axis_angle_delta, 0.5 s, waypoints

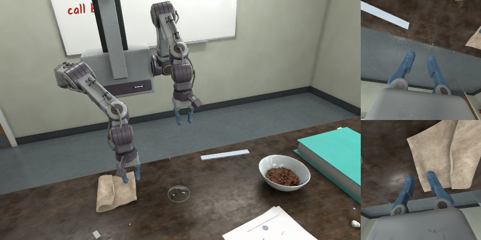R 483 -26 44, 0 0 -100, 0 -100 0, 24. L 400 199 184, 0 0 -100, 0 -100 0, 24. Base. Camera 1127 6 601, -85 21 -48, 27 96 -6

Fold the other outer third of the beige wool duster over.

right position: 0.0 -0.1 -2.9; rotation: 0.02 -0.06 -1.00 0.8
left position: 0.0 0.0 0.0
base: 0.0 0.0 0.0
